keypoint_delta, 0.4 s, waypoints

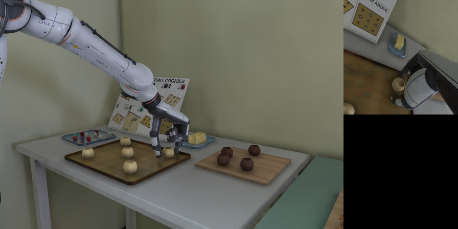R -15 312 940, 0 100 0, 80 0 60, 34, tips 21 28 177, 21 105 178, 9 61 104, -14 57 89, -31 56 81. Base. Camera 343, 0 19 98, 100 1 0

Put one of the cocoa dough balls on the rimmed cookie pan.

R501492500498500498506500502t500500500i500500500m500500501r500500505l501500504 B500500500
